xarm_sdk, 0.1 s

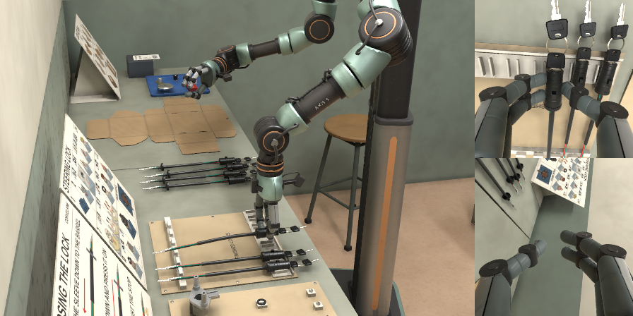R 508 -39 199, 46 86 -21, -1 24 97, 16, tips 0 -17 145, 12 16 147, -12 16 147. L 236 570 65, 0 0 -100, -31 95 0, 15, tips 0 17 145, 12 -16 145, -12 -16 145. Base. Camera 213 1824 804, 7 -91 -41, -100 -8 1
right.set_servo_cartesian([507.5, -38.7, 198.6, 102.0, 6.9, 153.1])
right.set_gripper_position(110)
right.move_thumb(0.0, -17.2, 145.3)
right.move_index(11.5, 15.9, 146.8)
right.move_middle(-11.5, 16.3, 146.5)
left.set_servo_cartesian([235.7, 570.4, 64.9, 180.0, 0.0, -162.1])
left.set_gripper_position(103)
left.move_thumb(0.0, 16.5, 144.9)
left.move_index(11.5, -15.8, 145.2)
left.move_middle(-11.5, -16.1, 145.3)
base.move(0.0, 0.0, 0.0)

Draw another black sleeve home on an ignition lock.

right.set_servo_cartesian([507.4, -39.0, 198.7, 102.0, 6.9, 153.1])
right.move_thumb(0.0, -17.0, 145.2)
right.move_index(11.5, 15.8, 146.9)
right.move_middle(-11.5, 16.3, 146.4)
left.set_servo_cartesian([235.3, 570.1, 63.3, 179.9, 0.0, -162.1])
left.set_gripper_position(5)
left.move_thumb(0.0, -4.3, 135.8)
left.move_index(11.5, -0.2, 139.0)
left.move_middle(-11.5, 1.3, 137.8)
